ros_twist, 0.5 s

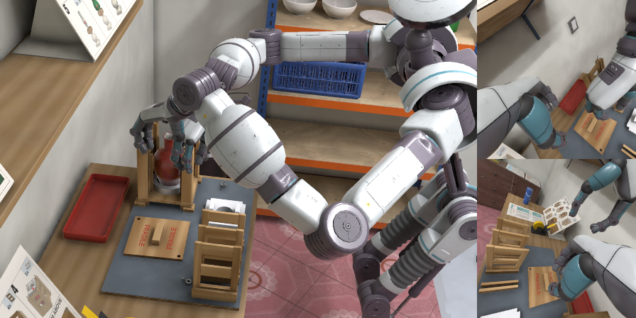R 710 205 266, 2 0 -100, 58 81 1, 28, tips 21 34 153, 30 82 155, 6 82 155. L 783 321 378, 0 0 -100, -87 50 0, 63, tips 22 -16 153, 30 -99 154, 6 -100 155. Base. Camera 603 1638 1259, -1 -83 -56, -100 -4 7

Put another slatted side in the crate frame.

right_twist: {linear: {x: -0.125, y: 0.149, z: -0.016}, angular: {x: -0.01, y: 0.02, z: 0.70}}
right_gripper: {position: 0.028}
right_thumb: {thumb_x: 0.000, thumb_y: 0.000, thumb_z: 0.000}
right_index: {index_x: 0.000, index_y: 0.000, index_z: 0.000}
right_middle: {middle_x: 0.000, middle_y: 0.000, middle_z: 0.000}
left_twist: {linear: {x: 0.000, y: 0.000, z: 0.000}, angular: {x: 0.00, y: 0.00, z: 0.00}}
left_gripper: {position: 0.063}
left_thumb: {thumb_x: 0.000, thumb_y: 0.000, thumb_z: 0.000}
left_index: {index_x: 0.000, index_y: 0.000, index_z: 0.000}
left_middle: {middle_x: 0.000, middle_y: 0.000, middle_z: 0.000}
cmd_vel: {linear: {x: 0.000, y: 0.000}, angular: {z: 0.000}}
